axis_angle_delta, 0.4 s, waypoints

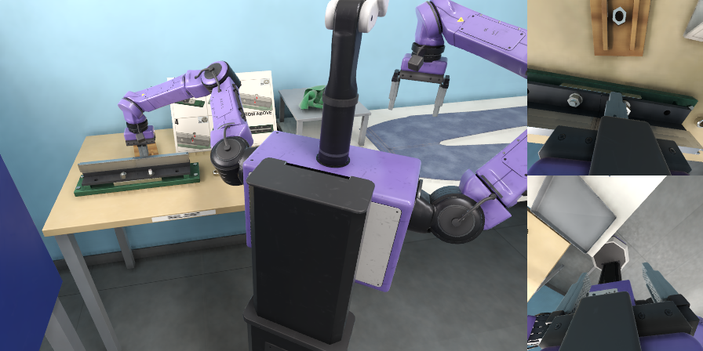R 336 -125 1169, 0 0 -100, 0 -100 0, 94. L 240 716 860, 0 0 -100, 58 -82 0, 0. Base. Camera -576 -134 1527, 75 35 -56, 42 -91 -1

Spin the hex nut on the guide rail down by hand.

right position: 0.0 0.0 0.0
left position: 1.1 -0.6 0.0; rotation: 0.65 0.71 0.27 0.1
base: 0.0 0.0 0.0
